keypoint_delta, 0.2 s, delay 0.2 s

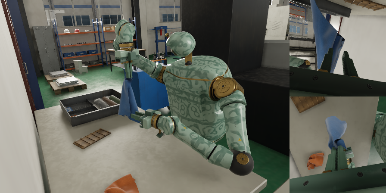R -89 198 912, -1 100 0, 75 1 67, 2. L -72 392 871, -77 0 64, -64 0 -77, 24. Base. Camera 570, -2 32 95, 100 7 0

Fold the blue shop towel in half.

R500500500503500503497500497 L496501502502499504497499497 B500500500
